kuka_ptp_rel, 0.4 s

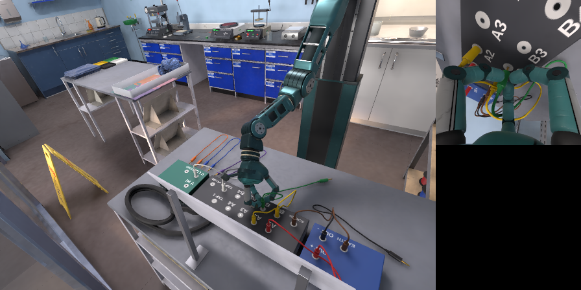R joints 10 29 53 37 -40 161, 631 6 896, 15 38 -91, -99 5 -14, 11, tips 0 -16 136, 10 6 134, -13 7 136. Torso joints 809. Base. Camera 1043 224 1503, -59 -54 -60, -59 79 -12

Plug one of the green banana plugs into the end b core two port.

PTP_REL {A1 -0.01, A2 -0.09, A3 0.17, A4 -0.05, A5 -0.05, A6 0.06}
GRIP(23.5)
SET_thumb({thumb_x 0.0, thumb_y -3.0, thumb_z 0.3})
SET_index({index_x 2.2, index_y 1.6, index_z 0.6})
SET_middle({middle_x -4.4, middle_y 2.2, middle_z 1.0})
